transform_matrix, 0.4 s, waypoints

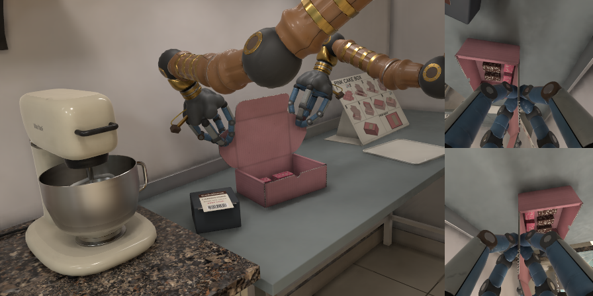R 734 -110 1045, 16 49 -86, -43 82 39, 3, tips 0 -11 178, 11 1 177, 0 11 178, -12 -1 175. L 797 180 1043, -7 -51 -86, 73 56 -39, 3, tips 0 11 177, 11 -1 177, 0 -11 178, -12 1 175. Base. Camera -85 955 1351, 73 -63 -27, -67 -74 -8
right matrix: -0.891 -0.427 0.155 0.734 -0.307 0.818 0.486 -0.110 -0.335 0.386 -0.860 1.045; gripper: 0.003; thumb: 0.000 -0.011 0.178; index: 0.011 0.001 0.177; middle: 0.000 0.011 0.178; ring: -0.012 -0.001 0.175
left matrix: -0.678 0.732 -0.068 0.797 0.656 0.561 -0.505 0.180 -0.332 -0.387 -0.860 1.043; gripper: 0.003; thumb: 0.000 0.011 0.177; index: 0.011 -0.001 0.177; middle: 0.000 -0.011 0.178; ring: -0.012 0.001 0.175
base: 0.000 0.000 0.000

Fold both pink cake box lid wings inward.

right matrix: -0.942 -0.170 0.288 0.723 -0.039 0.911 0.410 -0.105 -0.333 0.375 -0.865 1.045; gripper: 0.000; thumb: 0.001 0.010 0.164; index: -0.018 -0.004 0.156; middle: 0.002 -0.020 0.155; ring: 0.008 0.003 0.162
left matrix: -0.844 0.529 0.083 0.785 0.427 0.758 -0.492 0.181 -0.324 -0.380 -0.866 1.043; gripper: 0.000; thumb: 0.001 -0.009 0.164; index: -0.017 0.004 0.156; middle: 0.001 0.018 0.156; ring: 0.009 -0.002 0.161
